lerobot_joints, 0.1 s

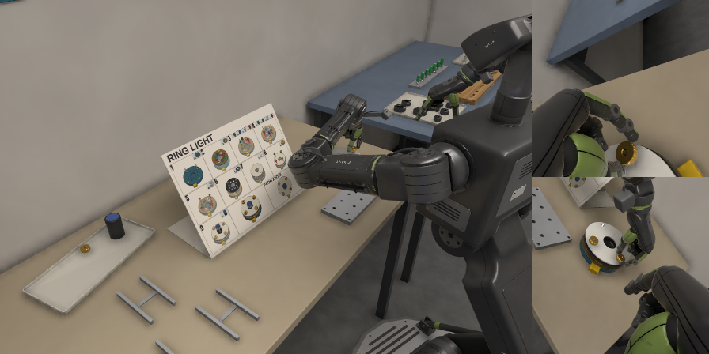R joints 89 85 -66 137 102 -68 10, 328 -231 1040, 0 2 -100, 71 71 1, 72, tips 15 -12 123, 15 105 124, 7 44 75, -10 40 67, -21 39 59. L joints 69 16 -70 92 55 -70 25, 511 -62 909, 0 0 -100, -69 72 0, 3, tips 0 -34 124, 30 -59 125, 7 -45 72, -10 -41 65, -22 -40 58. Torso joints 385. Base. Camera -370 865 1614, 70 -45 -55, -55 -84 -2
{"right_j1.pos": 89.0, "right_j2.pos": 85.1, "right_j3.pos": -65.9, "right_j4.pos": 137.1, "right_j5.pos": 101.7, "right_j6.pos": -68.4, "right_j7.pos": 10.0, "right_grip.pos": 75, "right_thumb_x.pos": 15.3, "right_thumb_y.pos": -12.0, "right_thumb_z.pos": 123.0, "right_index_x.pos": 14.9, "right_index_y.pos": 105.4, "right_index_z.pos": 123.6, "right_middle_x.pos": 6.6, "right_middle_y.pos": 43.7, "right_middle_z.pos": 74.9, "right_ring_x.pos": -10.3, "right_ring_y.pos": 39.9, "right_ring_z.pos": 66.5, "right_little_x.pos": -21.1, "right_little_y.pos": 38.7, "right_little_z.pos": 59.3, "left_j1.pos": 69.3, "left_j2.pos": 15.6, "left_j3.pos": -69.6, "left_j4.pos": 91.8, "left_j5.pos": 54.7, "left_j6.pos": -70.4, "left_j7.pos": 24.7, "left_grip.pos": 3, "left_thumb_x.pos": -0.5, "left_thumb_y.pos": -34.1, "left_thumb_z.pos": 124.3, "left_index_x.pos": 30.0, "left_index_y.pos": -59.4, "left_index_z.pos": 125.1, "left_middle_x.pos": 6.6, "left_middle_y.pos": -44.6, "left_middle_z.pos": 71.5, "left_ring_x.pos": -10.1, "left_ring_y.pos": -40.6, "left_ring_z.pos": 64.8, "left_little_x.pos": -21.5, "left_little_y.pos": -40.4, "left_little_z.pos": 58.0, "t1.pos": 385.1, "forward.pos": 0.0, "left.pos": 0.0, "turn_left.pos": 0.0}

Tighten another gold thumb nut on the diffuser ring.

{"right_j1.pos": 89.0, "right_j2.pos": 85.1, "right_j3.pos": -65.8, "right_j4.pos": 137.3, "right_j5.pos": 101.8, "right_j6.pos": -68.4, "right_j7.pos": 10.0, "right_grip.pos": 75, "right_thumb_x.pos": 15.8, "right_thumb_y.pos": -12.1, "right_thumb_z.pos": 122.9, "right_index_x.pos": 14.7, "right_index_y.pos": 105.7, "right_index_z.pos": 124.2, "right_middle_x.pos": 6.6, "right_middle_y.pos": 43.7, "right_middle_z.pos": 74.8, "right_ring_x.pos": -10.4, "right_ring_y.pos": 39.9, "right_ring_z.pos": 66.5, "right_little_x.pos": -20.9, "right_little_y.pos": 38.7, "right_little_z.pos": 59.3, "left_j1.pos": 69.2, "left_j2.pos": 15.6, "left_j3.pos": -69.6, "left_j4.pos": 91.9, "left_j5.pos": 54.7, "left_j6.pos": -70.4, "left_j7.pos": 24.7, "left_grip.pos": 12, "left_thumb_x.pos": 4.6, "left_thumb_y.pos": -27.5, "left_thumb_z.pos": 124.3, "left_index_x.pos": 24.8, "left_index_y.pos": -66.5, "left_index_z.pos": 125.2, "left_middle_x.pos": 6.6, "left_middle_y.pos": -44.6, "left_middle_z.pos": 71.6, "left_ring_x.pos": -10.2, "left_ring_y.pos": -40.6, "left_ring_z.pos": 64.8, "left_little_x.pos": -21.4, "left_little_y.pos": -40.4, "left_little_z.pos": 58.1, "t1.pos": 385.1, "forward.pos": -0.1, "left.pos": 0.0, "turn_left.pos": 0.0}
